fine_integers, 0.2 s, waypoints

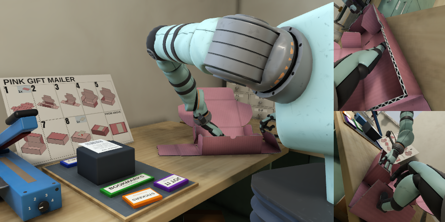R 473 -170 857, 15 39 -91, 32 85 42, 19, tips 14 17 91, 14 61 91, 5 37 62. L 529 25 801, 1 14 -99, 0 99 14, 26, tips 47 -87 62, 23 -120 82, 4 -131 82. Base. Camera -319 511 1118, 92 -34 -17, -34 -94 1
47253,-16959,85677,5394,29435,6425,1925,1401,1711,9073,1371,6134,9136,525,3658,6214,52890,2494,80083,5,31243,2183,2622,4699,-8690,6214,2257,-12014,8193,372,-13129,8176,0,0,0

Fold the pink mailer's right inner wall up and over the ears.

46947,-18192,86918,5574,29341,6570,1883,1399,1797,8990,1356,6136,9129,523,3728,6247,52792,2692,79428,58,31252,2901,1110,4701,-8691,6206,2323,-11927,8281,449,-11707,9594,-12,-3,4
